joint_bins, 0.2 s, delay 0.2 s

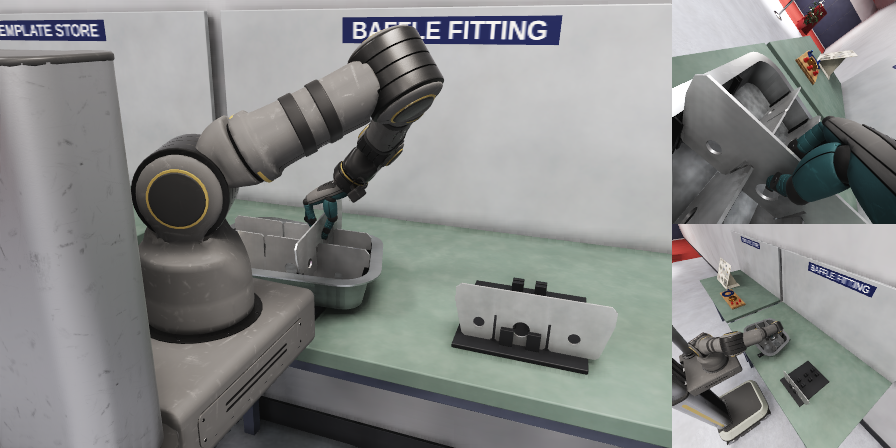R joints 64 60 66 106 -17 46 -93, 455 30 114, 10 6 -99, -1 100 6, 0, tips 12 33 104, 20 42 106, 5 43 105. Torso joints 591. Base. Camera -422 -402 483, 86 39 -34, 41 -91 0

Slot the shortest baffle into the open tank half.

122 130 124 121 128 132 131 0 128 128 128 128 128 128 128 128 128 128 128 128 128
